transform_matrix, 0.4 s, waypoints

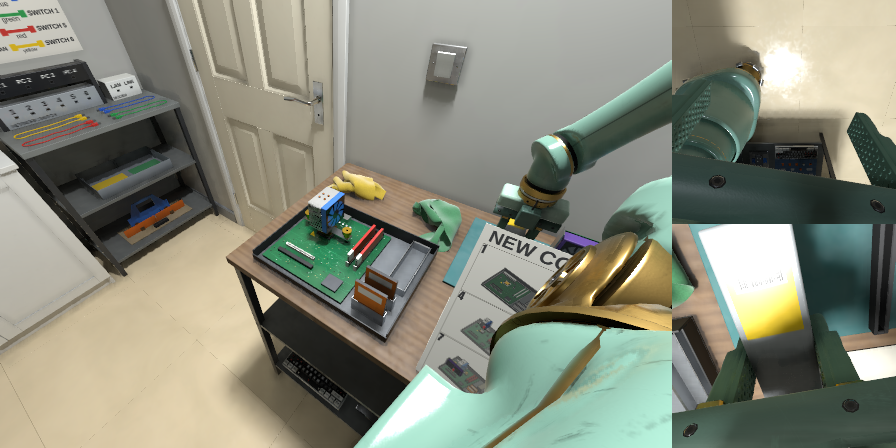R 196 -611 124, 0 1 -100, -96 -28 0, 40. L 221 519 218, 1 0 -100, 100 0 1, 110. Base. Head -41 43. Camera 126 -55 567, 55 -48 -68, -66 -75 0
right matrix: 0.282 -0.959 -0.002 0.196 -0.959 -0.282 0.005 -0.611 -0.005 0.000 -1.000 0.124; gripper: 0.040
left matrix: -0.004 1.000 0.005 0.221 1.000 0.004 0.003 0.519 0.003 0.005 -1.000 0.218; gripper: 0.110
base: 0.000 0.000 0.000
head: -0.720 0.749

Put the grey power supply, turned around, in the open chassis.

right matrix: 0.535 -0.845 0.001 0.221 -0.845 -0.535 0.002 -0.606 -0.001 -0.002 -1.000 0.139; gripper: 0.030
left matrix: -0.003 1.000 0.005 0.221 1.000 0.003 0.006 0.519 0.006 0.005 -1.000 0.218
